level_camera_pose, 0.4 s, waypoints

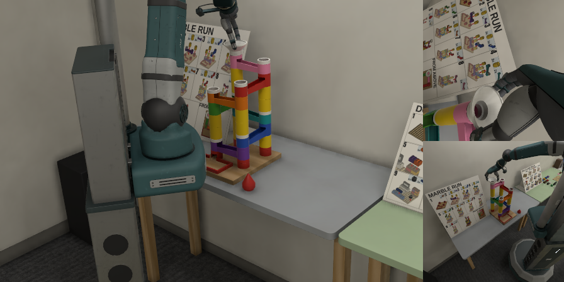R 51 456 1863, 23 97 -3, 7 1 100, 73, tips 15 4 124, 21 92 125, 4 92 125. Base. Camera 855, -2 40 92, 100 6 0
R513614716523597497507501600073t500500500i500500500m500500500 B500500500

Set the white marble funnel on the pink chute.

R513614716523597497507501600086t500491500i500508500m500509500
